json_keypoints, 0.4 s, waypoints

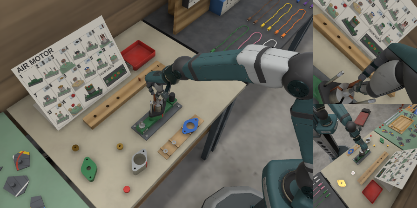R 498 -387 147, -2 1 -100, 73 -68 -2, 0, tips 16 37 125, 16 58 126, 6 45 64. Base. Camera 514 238 964, -2 -58 -82, -100 3 0
{"arm": {"points": [499.9, -388.9, 266.7, 490.3, -380.6, 147.0, 505.0, -394.2, 146.5], "thumb": [15.7, 37.1, 125.3], "index": [16.2, 58.2, 126.2], "middle": [6.4, 44.8, 64.5]}, "base": [0.0, 0.0, 0.000]}

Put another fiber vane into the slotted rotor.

{"arm": {"points": [498.9, -387.7, 262.7, 489.4, -379.4, 142.9, 504.0, -393.0, 142.5], "thumb": [16.8, 44.6, 123.3], "index": [17.2, 50.7, 124.2], "middle": [6.4, 44.3, 66.0]}, "base": [0.1, 0.0, 0.000]}
